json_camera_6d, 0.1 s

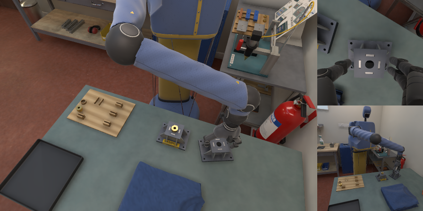R 298 187 920, 2 58 81, 100 -4 1, 100, tips 0 -62 176, 15 60 178, -15 60 178. Camera 941, 0 -58 -81
{"arm": {"position": [0.298, 0.187, 0.920], "rotation": [-0.040, -0.810, 0.585, 0.999, -0.043, 0.008], "gripper": 0.100, "thumb": [0.000, -0.062, 0.176], "index": [0.015, 0.060, 0.178], "middle": [-0.015, 0.060, 0.178]}}

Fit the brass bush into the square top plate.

{"arm": {"position": [0.298, 0.186, 0.918], "rotation": [-0.039, -0.810, 0.585, 0.999, -0.043, 0.008], "gripper": 0.100, "thumb": [0.000, -0.063, 0.176], "index": [0.015, 0.060, 0.178], "middle": [-0.015, 0.060, 0.178]}}
